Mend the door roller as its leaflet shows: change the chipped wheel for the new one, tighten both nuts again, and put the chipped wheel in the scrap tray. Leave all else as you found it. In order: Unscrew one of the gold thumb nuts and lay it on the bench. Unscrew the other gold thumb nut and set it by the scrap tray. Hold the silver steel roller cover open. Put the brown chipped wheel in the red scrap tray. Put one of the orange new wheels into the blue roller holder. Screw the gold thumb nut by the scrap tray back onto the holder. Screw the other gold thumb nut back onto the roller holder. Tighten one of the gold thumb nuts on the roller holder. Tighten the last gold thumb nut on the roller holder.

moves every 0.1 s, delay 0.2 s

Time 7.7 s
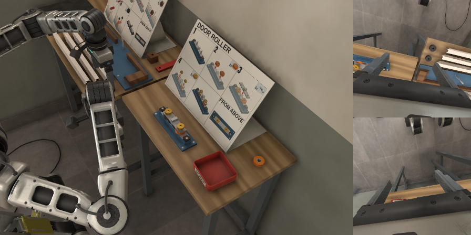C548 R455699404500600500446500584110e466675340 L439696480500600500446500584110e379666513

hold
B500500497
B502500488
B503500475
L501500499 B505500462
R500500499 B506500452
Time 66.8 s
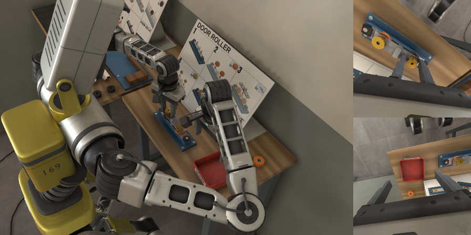C548 R527699406500600500444500583110e539676343 L495728467501600500434501575033e442681517

L500500500500555500500e501492501
L500500501501555500500
L500500500501555500500
L500500500500555500500
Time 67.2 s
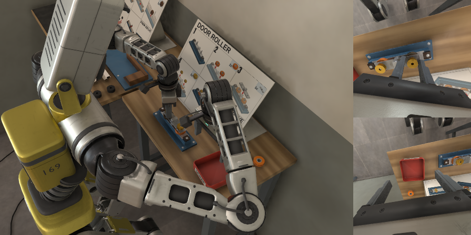C548 R527699406500600500444500583110e539676343 L495728467501600499511500599033e442678517

L500499500500555500500
L500499500500554500500
L500500500500554500500e501494501
L500501500500555500500
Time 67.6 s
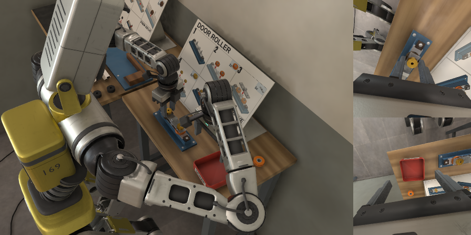C548 R527699407500600500444500583110e539676343 L495728467500600500574500567033e443677517

L500500500500555500500
L500499500500555499500
L500500500501555499500e500494500
L500500500501555500500
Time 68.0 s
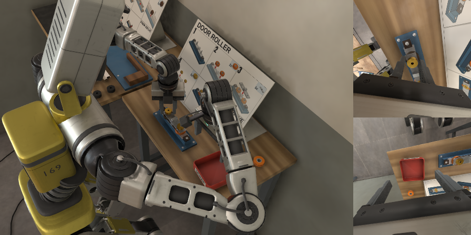C548 R527699407500600500444500583110e539676343 L495728467500600499600500491033e443676517

L500500500500553500500
L500500500500544500500
L500500501500533500500
L499500500500518500500
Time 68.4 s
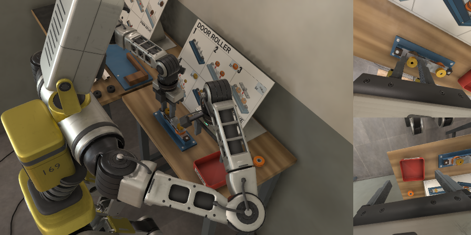C548 R527699406500600500444500583110e539676343 L495728467500600500554500416033e443674517

hold
L500500500
L500500500500500500500
hold
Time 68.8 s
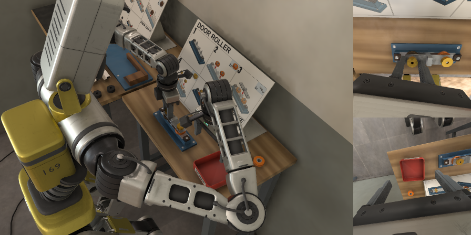C548 R527699406500600500444500583110e539676343 L495728467500600500534500406033e443673518

L500500500500500500487
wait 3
L500500500500500500495
L500499500
L501498500500498500500
L501498500500487500500
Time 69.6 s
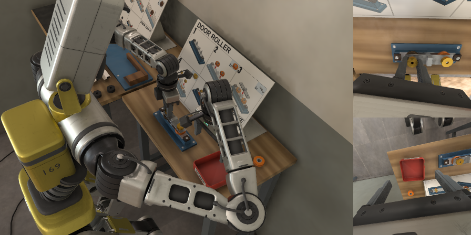C548 R527699406500600500444500583110e539676343 L495728467500600500534500406024e443674518

L501498500500474500500
L501498501500461500500e500499500
L501498501500451500500
L501498501500446500500
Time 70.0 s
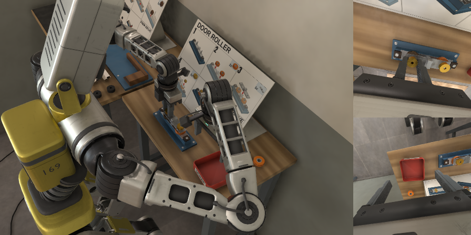C548 R527699407500600500444500583110e539676343 L495728467500600500565500424024e443674517

L500498501500445500500
L500498501500445500500e500500500
L500498501500445500500
L500498501500445500500
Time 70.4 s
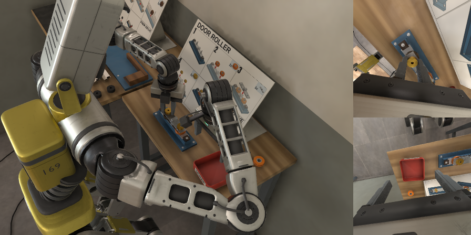C548 R527699406500600500444500583110e539676343 L495728467500600499600500496024e443675517

L500498501500445500500
L499498501500445500500
L499498501500445500500e499501500
L499498501500445501500
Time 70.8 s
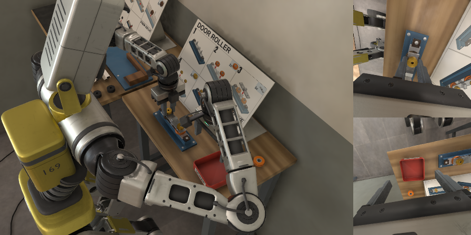C548 R527699406500600500444500583110e539676343 L495728467501600500570500571024e443677517

L498499500500445501500
L498499500500445500500
L498499500499445500500e499503500
L498499500499446500500
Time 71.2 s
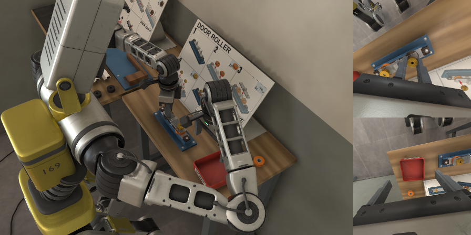C548 R527699407500600500444500583110e539675343 L495728467501600500495500600024e443679517

L498499500499446501500
L498499499499445501500
L498499499499447500500
L499499499499456500500e500502500
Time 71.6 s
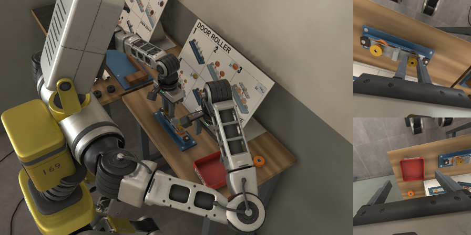C548 R527699406500600500444500583110e539676343 L495728468501600500430500571024e442680517

L499499499499467500500
L499499499499482500500
L499499499500494500500
hold
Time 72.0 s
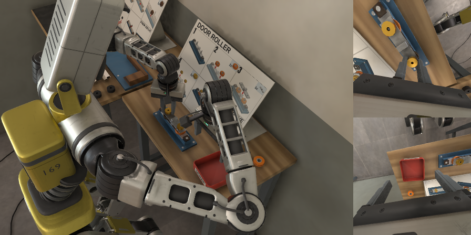C548 R527699407500600500444500583110e539676343 L495728468501600500402501520024e442682516

hold
L500500499499501500515
L500500499500503500509
L500501500500513500500
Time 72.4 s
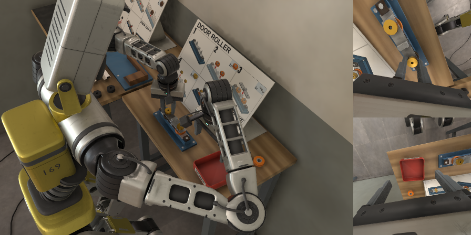C548 R527699407500600500444500583110e539676343 L495728467501600500402501518039e442682516

L500501500500526500500
L499500500500539500500
L500500500500549500500
L500500500501554500500
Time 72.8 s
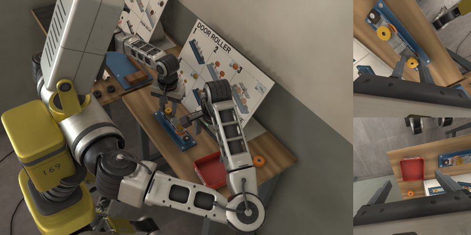C548 R527699407500600500444500583110e539676343 L495728467501600500414501552033e442681516

L500500500501555500500e501492501
L500500499500555500500
L500500500500554500500
L500500500500555500500
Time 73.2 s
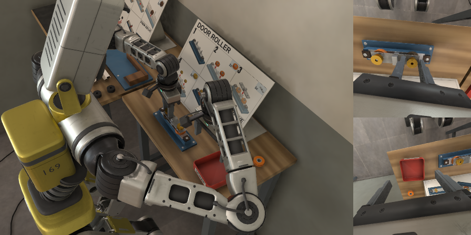C548 R527699407500600500444500583110e539676343 L495728467501600500470500595033e442680517

L500499500501555500500
L500500500501555500500
L499500500500555500500e500493501
L500500500500554500500
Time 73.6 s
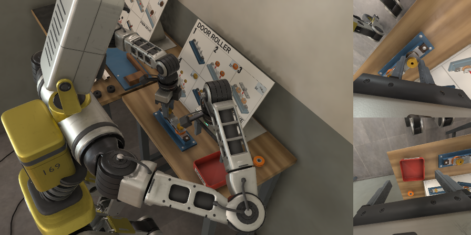C548 R527699406500600500444500583110e539676343 L495728467501600500550500587033e443678517

L500500500500554500500
L500500500500555500500
L500500500500555500500
L500500500500555500500
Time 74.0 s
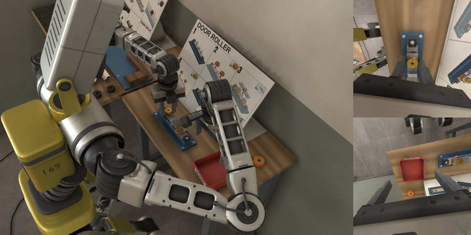C548 R527699406500600500444500583110e539676343 L495728467500600499599500512033e443676517

L500500500500555499500e500494501
L500500500500554499500
L500499500501553500500
L500500500501545500500
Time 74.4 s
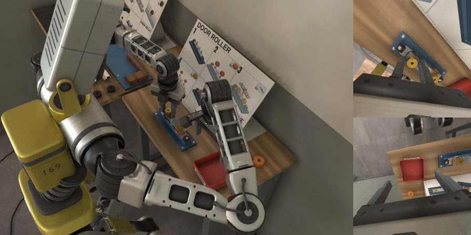C548 R527699406500600500444500583110e539676343 L495728467500600499582499443033e443674518

L500500500500533500500
L500500500500518500500
hold
hold
